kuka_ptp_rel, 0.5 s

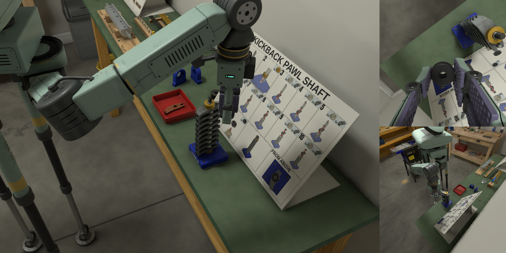R joints 70 111 -68 81 -71 114 -146, 686 -228 248, 0 0 -100, 25 97 0, 32. Torso joints 619. Base. Camera 545 -843 761, 7 74 -67, 100 -9 0

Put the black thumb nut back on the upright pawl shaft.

PTP_REL {A1 -0.96, A2 0.61, A3 2.79, A4 12.15, A5 5.77, A6 -2.13, A7 14.58}
GRIP(30.0)
